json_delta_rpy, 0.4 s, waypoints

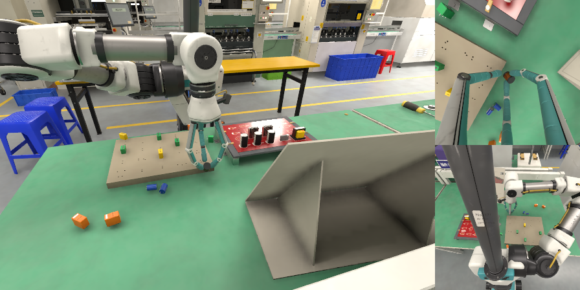R 494 -54 27, -2 2 -100, 100 -5 -2, 21, tips 0 -22 199, 14 5 202, -14 5 202. Base. Camera 982 -176 398, -81 26 -53, 30 95 0

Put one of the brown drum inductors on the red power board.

{"arm": {"position": {"x": -10.6, "y": -0.6, "z": -6.0}, "rotation": {"roll": -0.8, "pitch": -1.0, "yaw": 0.9}, "grip": 0.03, "thumb": {"thumb_x": 0.0, "thumb_y": -0.2, "thumb_z": 0.0}, "index": {"index_x": -12.2, "index_y": -2.1, "index_z": -3.2}, "middle": {"middle_x": 11.7, "middle_y": -1.1, "middle_z": -3.1}}, "base": {"forward": 0.8, "left": -0.1, "turn_left": 0.0}}
